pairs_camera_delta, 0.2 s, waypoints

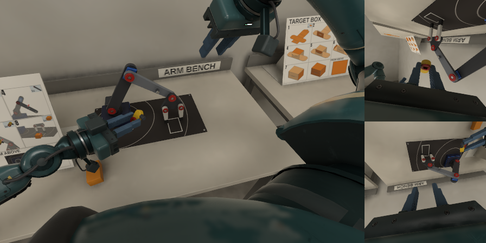R 69 -162 383, -32 21 92, -89 26 -37, 36. L -136 -4 466, 70 -40 59, -68 -60 41, 22. Base. Head -32 48. Camera 521, 0 -67 -74

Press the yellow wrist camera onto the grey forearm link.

L: position x=+19 y=-11 z=+13 rotation rx=+8.2 ry=-1.4 rz=-4.1 grip=-22 | base forward=+0 left=+0 turn_left=+0.0 | head pan=+0.1 tilt=+0.0
